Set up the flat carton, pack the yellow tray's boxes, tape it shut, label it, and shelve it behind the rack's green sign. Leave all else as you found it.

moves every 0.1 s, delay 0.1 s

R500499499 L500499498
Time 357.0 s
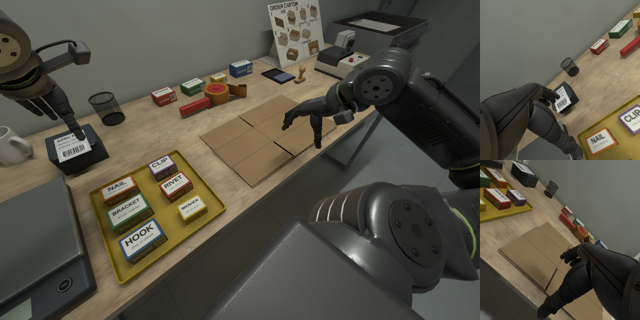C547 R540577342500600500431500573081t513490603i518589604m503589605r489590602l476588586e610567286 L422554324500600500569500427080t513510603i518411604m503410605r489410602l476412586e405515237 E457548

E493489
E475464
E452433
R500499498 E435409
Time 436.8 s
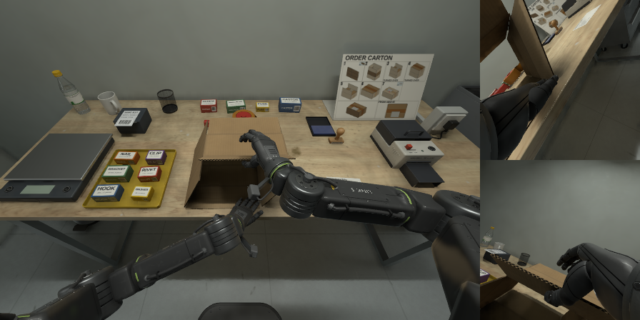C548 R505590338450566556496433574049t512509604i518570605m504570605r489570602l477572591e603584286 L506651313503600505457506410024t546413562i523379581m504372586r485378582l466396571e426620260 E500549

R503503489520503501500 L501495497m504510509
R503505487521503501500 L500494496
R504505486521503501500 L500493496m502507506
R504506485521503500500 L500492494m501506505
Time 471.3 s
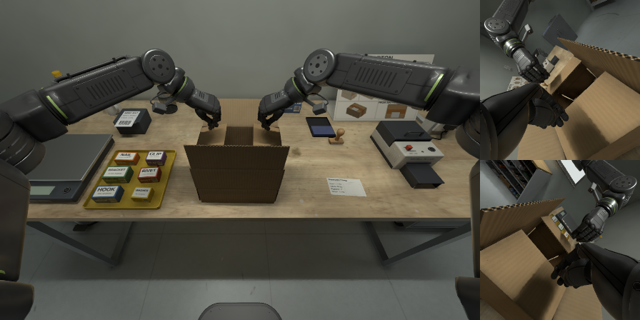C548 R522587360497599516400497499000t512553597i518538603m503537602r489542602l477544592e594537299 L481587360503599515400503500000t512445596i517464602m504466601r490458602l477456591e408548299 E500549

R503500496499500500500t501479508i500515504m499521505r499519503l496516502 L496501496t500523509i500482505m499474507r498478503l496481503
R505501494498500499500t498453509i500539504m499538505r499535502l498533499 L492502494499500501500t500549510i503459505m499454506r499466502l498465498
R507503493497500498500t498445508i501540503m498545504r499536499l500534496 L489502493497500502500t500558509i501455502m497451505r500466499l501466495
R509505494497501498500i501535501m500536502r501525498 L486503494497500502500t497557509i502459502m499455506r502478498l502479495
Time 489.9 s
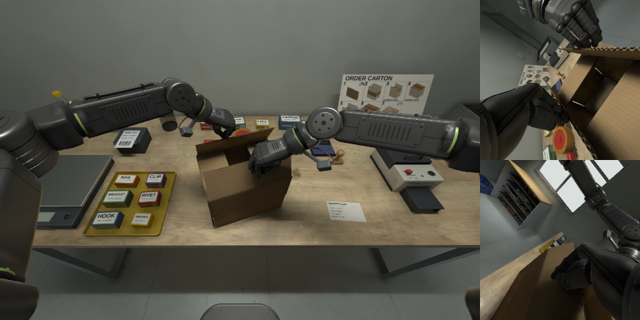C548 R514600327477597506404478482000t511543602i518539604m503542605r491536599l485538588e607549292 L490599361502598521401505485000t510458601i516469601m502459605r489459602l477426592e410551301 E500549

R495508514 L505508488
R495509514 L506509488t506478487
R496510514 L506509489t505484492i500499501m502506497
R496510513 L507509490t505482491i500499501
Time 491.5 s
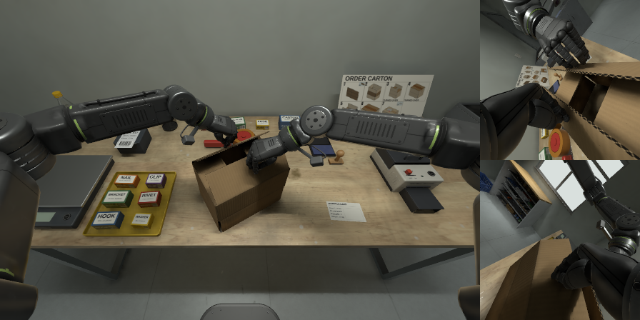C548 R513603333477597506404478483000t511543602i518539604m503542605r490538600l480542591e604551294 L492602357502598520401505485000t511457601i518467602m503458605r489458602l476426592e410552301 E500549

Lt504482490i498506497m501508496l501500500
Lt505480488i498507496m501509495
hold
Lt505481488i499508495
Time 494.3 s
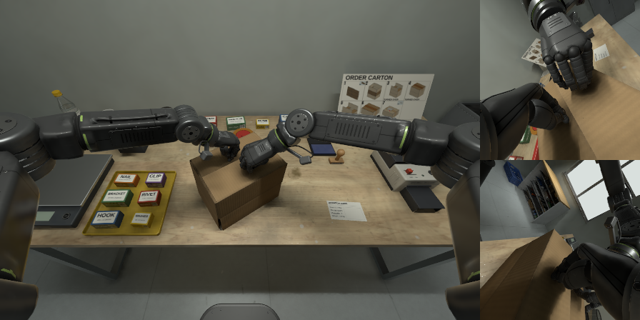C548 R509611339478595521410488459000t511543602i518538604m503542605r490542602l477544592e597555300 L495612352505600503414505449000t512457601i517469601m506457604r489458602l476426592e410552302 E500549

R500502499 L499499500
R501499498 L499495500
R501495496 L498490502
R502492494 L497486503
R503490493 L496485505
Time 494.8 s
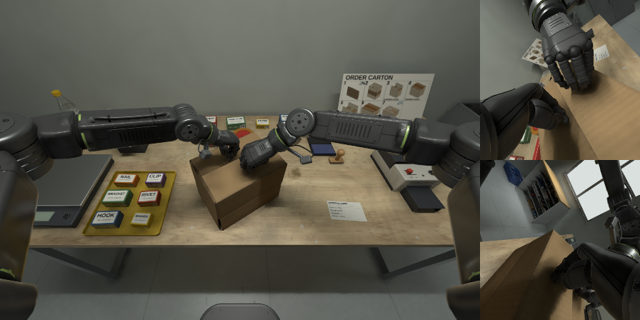C548 R510610339478595522410489459000t511543602i518539604m503542605r490542602l477544592e598554299 L494610352505600503414505449000t512457601i517469601m506457605r489458602l476426592e410551301 E500549

R504488492 L495484506
R504487491 L495485507
R505487490e506490496 L494485508
R505486489 L494484509
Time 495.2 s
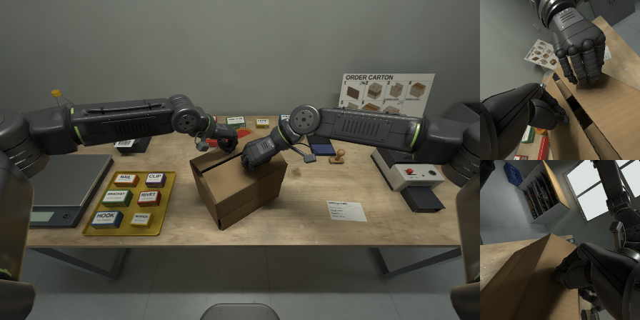C548 R511606336478595522410489459000t511543602i518539604m503542605r490542602l477544592e600551297 L493605354504600502414505449000t512457601i517469600m506456605r489458602l476426592e409549300 E500549

R507485489 L493482510
R509483487 L490480511
R512480486 L488478512500500500500
R514479488500502500500 L485477510500501500500
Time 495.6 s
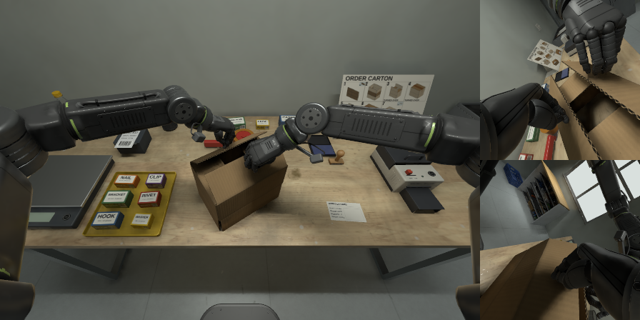C548 R513602333478595522410489459000t511543602i518539604m503542605r490542602l477544592e604549294 L490600357505600503414505449000t512457601i517469601m506456605r489458602l476426592e409548300 E500549

R514479490500505501500 L484479507501502500500
R513480493500510501500 L483481503502505501500
R511481496499515502500 L484483500503507501500
R510481498499518502500e513485484 L483483498503509501500
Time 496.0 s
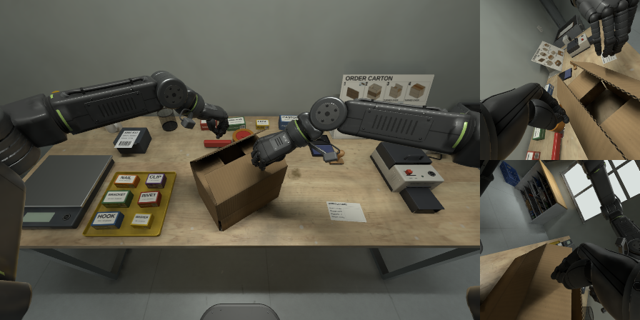C548 R518595330479595523407488465000t511543602i518539604m503542605r490542602l477544592e609546289 L485594360504600503412505452000t512457601i517469601m506456605r489458602l476426592e406547298 E500549

R509482499499520502500 L482484498503509501500e492498494
R509482499500520502500 L482485497503509501500
R510482498500520502500 L482486497503509501500
R510483499500520503500 L483488496504510501500
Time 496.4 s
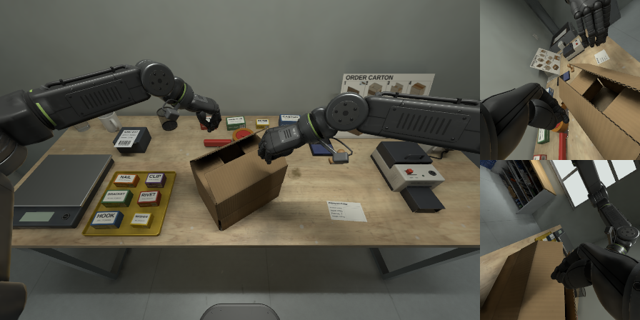C548 R521588330483595527402486487000t511543602i518539604m503542605r490542602l477544592e614539283 L479588360504600507408506461000t512457601i517469601m506456605r489458602l476426592e403545296 E500549

R510484500499520503500 L483488496503510501500
R509485502499520503500 L483488495504510501500
R508485503499520502500 L483488493503509501500
R507485503500521502500 L483489492503509501500
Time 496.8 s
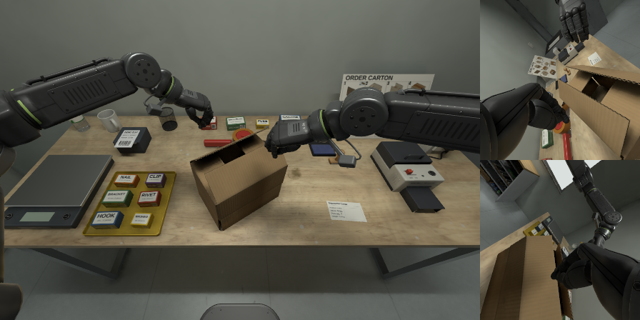C548 R525584331486594530402482510000t511543602i518539604m503542605r490542602l477544592e616535278 L474584359504599511404506472000t512457601i517469601m506456605r489458602l476426592e400546293 E500549

R507484503500521502500 L483490491503509501500
R506485504500521502500 L482491489503510501500
R506487505500520502500 L482491488504510501500
R506488507500520502500e498491499 L481492487503510501500
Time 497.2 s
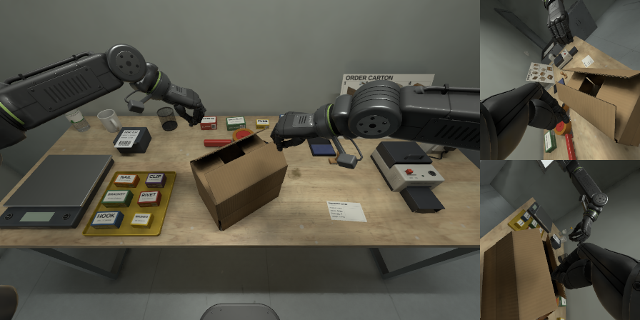C548 R527579333491594532408480533000t511543602i518539604m503542605r490542602l477544592e617532276 L468581356504599514402506483000t512457601i517469601m506456605r489458602l476426592e396546290 E500549

R506487508500521503500 L481493486503509501500
R504487509500521503500 L480495484503509501500
R503488510500520503500 L481497483503509501500
R503491509500517502500 L484498484503508501500
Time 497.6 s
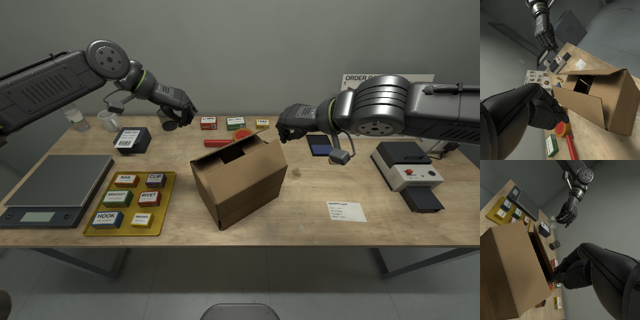C548 R529575336496594533418478553000t511543602i518539604m503542605r490542602l477544592e616530276 L462579352505598517400506494000t512457601i517469601m506456605r489458602l476426592e392547286 E500549

R503494507500513501500 L488500488502506501500
R502496504 L493500492
R502498502500504500500
R501499500
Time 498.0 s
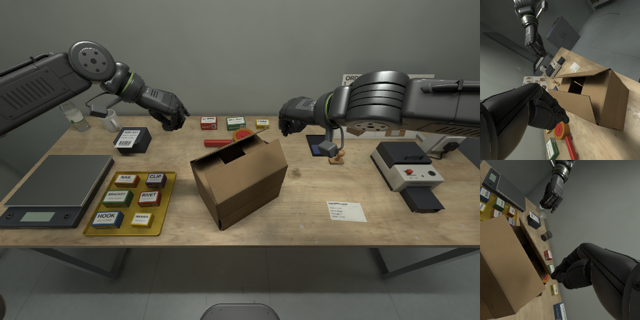C548 R530573338500594533427477564000t511543602i518539604m503542605r490542602l477544592e616529277 L458579349505598520400505500000t512457601i517469601m506456605r489458602l476426592e390547283 E500549

hold
hold
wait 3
R501500498 L501500499
hold
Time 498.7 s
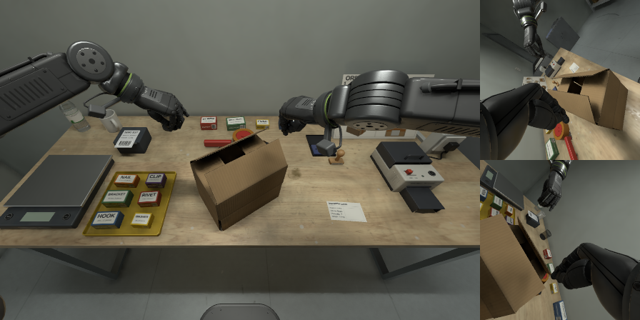C548 R530573339500594533427477565000t511543602i518539604m503542605r490542602l477544592e615529277 L458579348505598519400505501000t512457601i517469600m506456605r489458602l476426592e390547283 E500549

hold
hold
L500499499
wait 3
Le502511504
Re499500501 Le504521505
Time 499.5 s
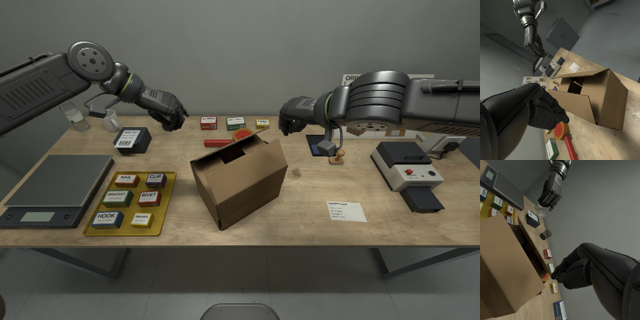C548 R530573338500594533427477565000t511543602i518539604m503542605r490542602l477544592e616529277 L458579349505598519400505500000t512457601i517469600m506456605r489458602l476426592e390548283 E500549

Le506528507
Le507531506
L500500499e509531507
L499500499499499499500t504483489i500503498m498509496r500497500e508526505
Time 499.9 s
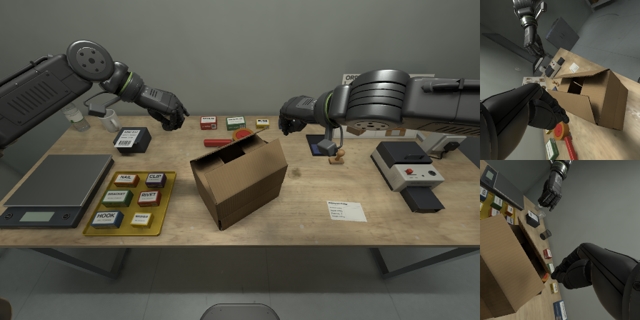C548 R530573338500594533427477565000t511543602i518539604m503542605r490542602l477544592e615529277 L458579348505598519400505501000t512457601i517469600m506456605r489458602l476426592e392557285 E500549

L497500500497497498500t502501499i501488504m497496500r499491501
L495499501495493496500t501525504i503467506m498479501r498474502l500499500e500504500
L492500502492490494500t501532505i501459506m500474502r499474501e496496496
L491501503490487493500t500539505i502462505m500473501r500481500
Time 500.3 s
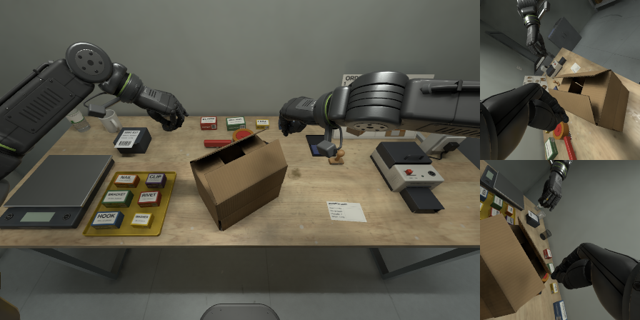C548 R530573338500594533427477565000t511543602i518539604m503542605r490542602l477544592e615529277 L457579349507598516400508496000t510458600i517462601m504447605r488443604l476425592e392561285 E500549

L490502503490486492500t502527501i500479500r501493499
L490504503489485491500t501512499i499493499m499494499r501494499
L491505503489485491500
L492506504489485491500e495502494
